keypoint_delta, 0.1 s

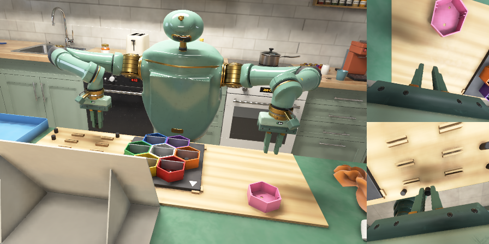R -321 468 931, -1 100 0, -99 -1 12, 15. L 312 415 711, 0 100 0, -99 0 13, 22. Base. Camera 531, 3 42 91, 100 -6 0

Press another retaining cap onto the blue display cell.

R541483483486501502515501499 L500500500 B500500500
